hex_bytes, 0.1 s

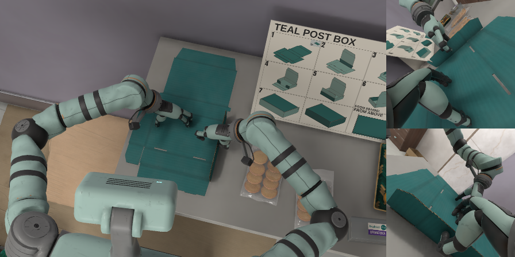R 44 1381 613, -16 98 6, -93 -17 32, 25, tips 13 14 90, 13 66 92, 5 37 62. L -66 1401 683, 2 100 1, -100 2 -2, 75, tips 13 5 105, 18 -83 105, 4 -83 105. Base. Camera 1413, 0 90 43, 100 0 0

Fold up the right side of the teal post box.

9147B580A800800800B1F800800800800800800800800800800800800800800800159800800800800800800800800800800800800
